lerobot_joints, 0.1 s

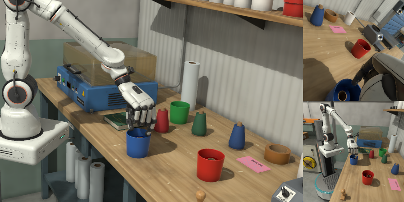R joints -21 -5 133 -57 35 67, 522 111 108, 0 0 -100, 96 -29 0, 34, tips 20 28 177, 21 104 178, 9 62 98, -14 59 85, -31 56 78. Torso joints 505. Camera 899 -1310 715, -22 92 -31, 96 26 8
{"j1.pos": -21.4, "j2.pos": -5.4, "j3.pos": 133.4, "j4.pos": -56.6, "j5.pos": 35.1, "j6.pos": 66.5, "grip.pos": 25, "thumb_x.pos": 20.5, "thumb_y.pos": 27.6, "thumb_z.pos": 176.7, "index_x.pos": 21.4, "index_y.pos": 103.8, "index_z.pos": 177.8, "middle_x.pos": 9.4, "middle_y.pos": 62.1, "middle_z.pos": 98.3, "ring_x.pos": -14.0, "ring_y.pos": 59.2, "ring_z.pos": 85.3, "little_x.pos": -30.7, "little_y.pos": 56.0, "little_z.pos": 77.5, "t1.pos": 505.0}

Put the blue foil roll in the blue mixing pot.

{"j1.pos": -21.4, "j2.pos": -5.3, "j3.pos": 133.4, "j4.pos": -56.7, "j5.pos": 35.1, "j6.pos": 66.6, "grip.pos": 27, "thumb_x.pos": 21.0, "thumb_y.pos": 26.4, "thumb_z.pos": 176.9, "index_x.pos": 21.4, "index_y.pos": 107.7, "index_z.pos": 177.9, "middle_x.pos": 9.4, "middle_y.pos": 62.4, "middle_z.pos": 97.8, "ring_x.pos": -14.0, "ring_y.pos": 58.3, "ring_z.pos": 87.3, "little_x.pos": -29.8, "little_y.pos": 56.1, "little_z.pos": 79.8, "t1.pos": 505.0}
